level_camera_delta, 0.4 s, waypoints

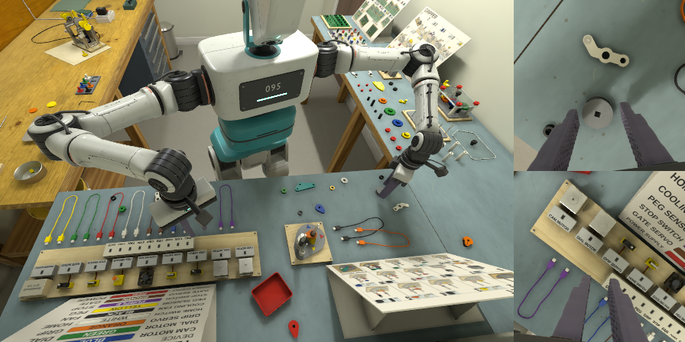R -144 585 236, 0 100 0, -81 0 -59, 24. L 511 746 465, 0 100 0, -57 0 -82, 55. Base. Camera 782, 2 81 59, 100 -2 0

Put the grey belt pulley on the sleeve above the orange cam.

R500500500 L499523504
